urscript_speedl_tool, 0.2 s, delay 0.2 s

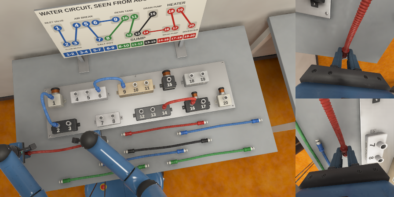R -230 1275 51, 3 100 0, -16 0 99, 20. L -592 1275 -5, -2 100 -1, 16 -1 -99, 20. Base. Camera 1361, 0 98 21, 100 0 0

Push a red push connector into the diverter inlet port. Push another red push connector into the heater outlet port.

speedl(in_tool([0.000, 0.000, 0.000, 0.00, 0.00, 0.00]), a=5) # right
rq_move(255) # right
speedl(in_tool([0.000, 0.000, 0.000, 0.00, 0.00, 0.00]), a=5) # left
rq_move(255) # left
set_base([0.000, -0.106, 0.00])
